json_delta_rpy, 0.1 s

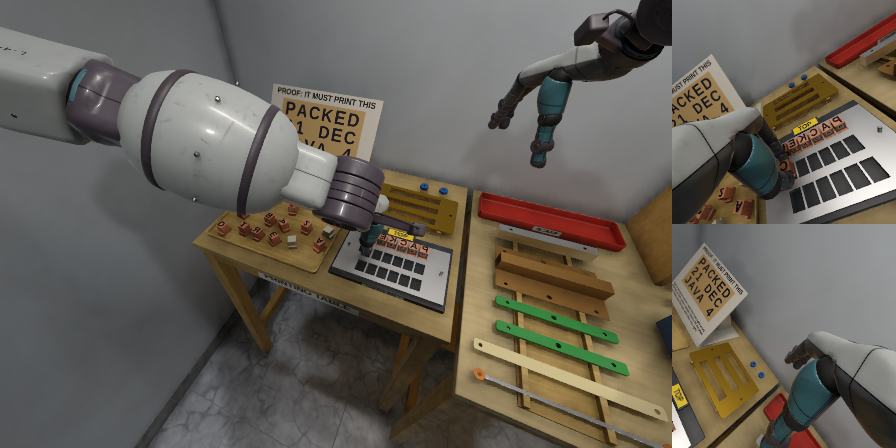R 685 -369 257, 0 0 -100, 100 0 0, 119, tips 21 -14 152, 30 130 154, 6 130 155. L 612 -94 51, 0 0 -100, -94 35 0, 6, tips 21 -39 153, 24 -73 155, 9 -56 79. Base. Head -3 46. Camera 242 -4 496, 70 -3 -72, -5 -100 0

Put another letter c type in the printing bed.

{"left": {"position": {"x": -0.5, "y": -0.3, "z": 0.4}, "grip": 0.00}}
